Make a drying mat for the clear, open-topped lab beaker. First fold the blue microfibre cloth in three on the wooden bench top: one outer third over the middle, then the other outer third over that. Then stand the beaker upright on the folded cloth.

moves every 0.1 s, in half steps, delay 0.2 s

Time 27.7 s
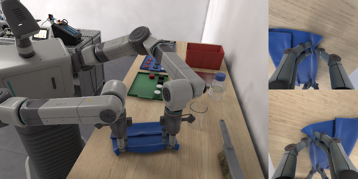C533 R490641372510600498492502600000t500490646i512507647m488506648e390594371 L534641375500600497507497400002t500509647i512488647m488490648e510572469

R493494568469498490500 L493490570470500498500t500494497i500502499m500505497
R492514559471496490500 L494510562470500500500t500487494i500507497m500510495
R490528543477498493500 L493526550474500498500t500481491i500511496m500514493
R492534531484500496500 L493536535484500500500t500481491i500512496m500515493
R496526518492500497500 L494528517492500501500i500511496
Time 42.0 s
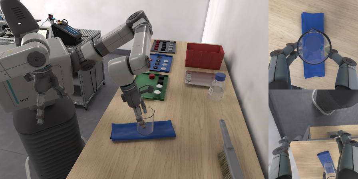C533 R425612390500600501524499597126t500424646i512574646m488574647e345574346 L510630397535594500501499400064t500543645i512459647m488463646e506561489

Lt500516500i500483500m500481500
Lt500518500i500482500m500483500
Lt500518500i500481500m500481500
Lt500512500m500487500
Lt500505500i500493499m500491499
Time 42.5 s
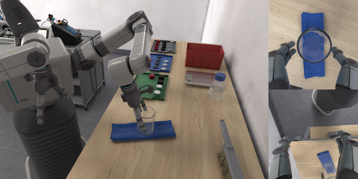C533 R425612390500600501524499597126t500424646i512574646m488574647e345574346 L510630397535594500501499400100t500560646i512442647m488443647e506561489

Lt500502500m500497500
Lt500501500m500499500
hold
hold
L496494501
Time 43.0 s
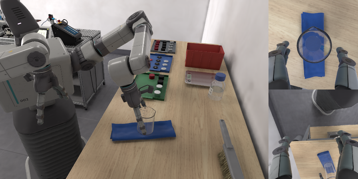C533 R425612390500600501524499597126t500424646i512574646m488574647e345574346 L510630397535594500501499400126t500575646i512426646m488426646e506561489

L490478503
L482458502
L471432502
L467416508
L472406525
L486408545e493492533
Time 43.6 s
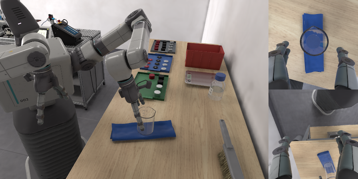C533 R425612390500600501524499597126t500424646i512574646m488574647e345574346 L507623397535594499501499400126t500575646i512426646m488426647e504558489

L502428563e503510549
L510448572e507520555
L513464568e507524551
L511470556e505522541
L506480533
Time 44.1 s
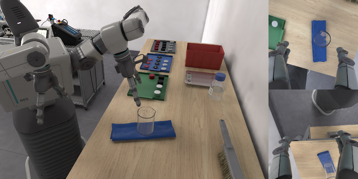C533 R425612390500600501524499597126t500424646i512574646m488574647e345574346 L504605406535594499501499400126t500575646i512426646m488426647e503558501

hold
hold
hold
hold
hold
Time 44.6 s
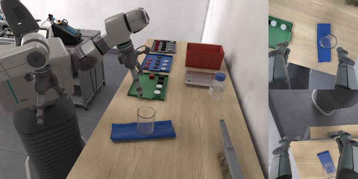C533 R425612390500600501524499597126t500424646i512574646m488574647e345574346 L507600416535594499501499400126t500575646i512426646m488426647e503561507

L497496504
hold
hold
hold
hold
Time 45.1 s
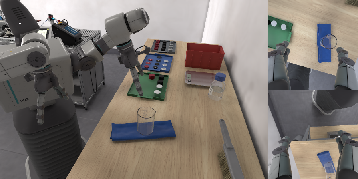C533 R425612390500600501524499597126t500424646i512574646m488574647e345574346 L507600416535594500501499400126t500575646i512426646m488426647e503561508

hold
hold
hold
hold
hold
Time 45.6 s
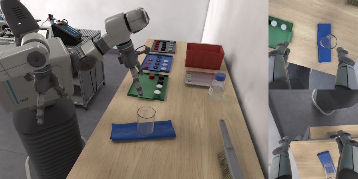C533 R425612390500600501524499597126t500424646i512574646m488574647e345574346 L507600416535594500501499400126t500575646i512426646m488426647e503561508

hold
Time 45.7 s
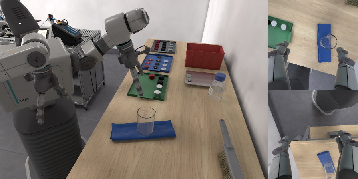C533 R425612390500600501524499597126t500424646i512574646m488574647e345574346 L507600416535594500501499400126t500575646i512426646m488426647e503561508

hold
hold
hold
hold
hold
hold
hold
L498498502
done
